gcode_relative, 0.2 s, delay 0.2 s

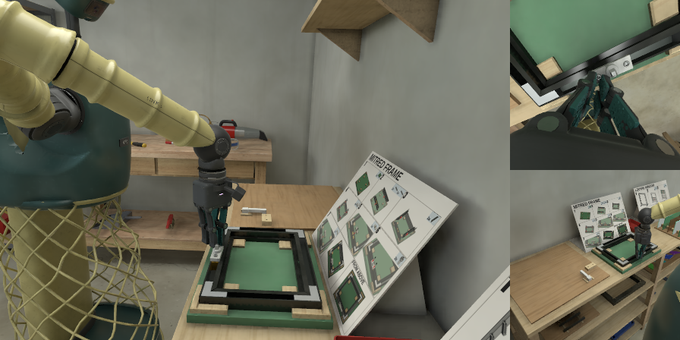R 618 -360 931, 1 0 -100, -59 -81 0, 8. Camera 813 -1078 1294, -13 96 -25, 99 14 3

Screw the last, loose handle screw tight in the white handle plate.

G91 G1 X2.9 Y2.6 Z0.1 A0.0 B-0.1 C-10.7 S6.8
